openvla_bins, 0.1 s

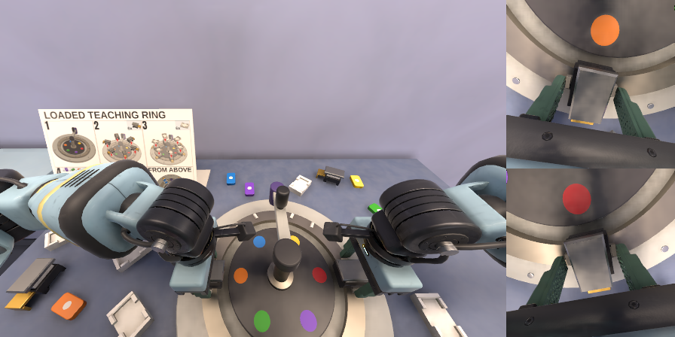R 210 215 352, -2 75 66, -1 -66 75, 62. L -93 216 351, 0 76 65, 0 65 -76, 62. Base. Head 0 41. Camera 449, 0 -75 -66

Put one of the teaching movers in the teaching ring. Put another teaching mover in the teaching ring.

128 125 126 128 128 128 145 128 125 125 128 128 128 145 128 128 128 128 128
